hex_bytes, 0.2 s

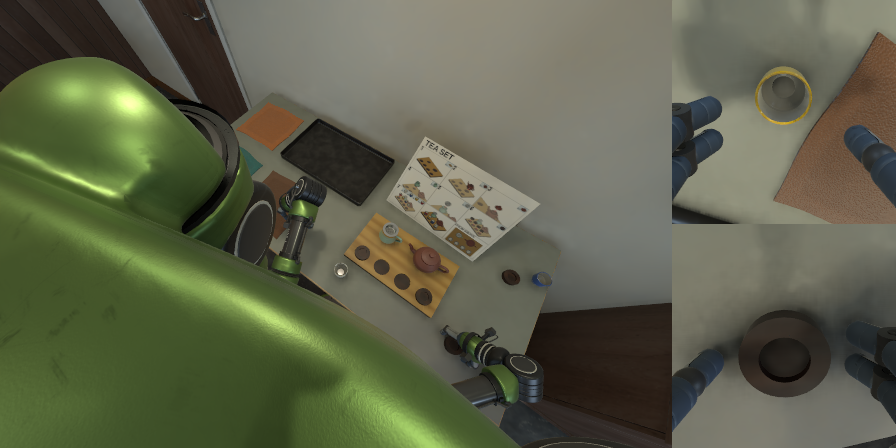R 398 872 -45, 0 100 0, 62 0 -78, 78, tips 0 -48 145, 12 47 146, -12 47 146. L -143 784 376, 0 100 0, -96 0 28, 79, tips 0 48 145, 12 -47 147, -12 -47 147. Base. Head 37 65. Camera 892, 0 91 42, 100 0 0

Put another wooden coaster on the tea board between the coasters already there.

80080080080080080071A8008278008007D38008007DA800800800800800800800606800800800800800800800800800800800800800800
